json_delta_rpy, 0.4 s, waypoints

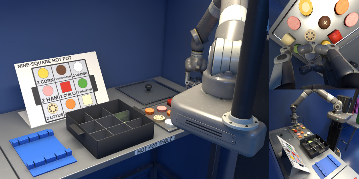R 459 -491 99, 1 2 -100, 84 54 2, 82, tips 0 -83 179, 30 -26 125, 0 22 191, -30 -26 121. Base. Camera -329 878 725, 61 -70 -38, -75 -67 3

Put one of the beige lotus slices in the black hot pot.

{"arm": {"position": {"x": -0.6, "y": -1.3, "z": -10.8}, "rotation": {"roll": -0.3, "pitch": -0.7, "yaw": -2.7}, "grip": 0.57, "thumb": {"thumb_x": 0.0, "thumb_y": -5.2, "thumb_z": -1.7}, "index": {"index_x": 0.0, "index_y": -0.2, "index_z": 0.6}, "middle": {"middle_x": 0.0, "middle_y": -0.4, "middle_z": -0.1}, "ring": {"ring_x": 0.0, "ring_y": 0.0, "ring_z": -0.9}}}
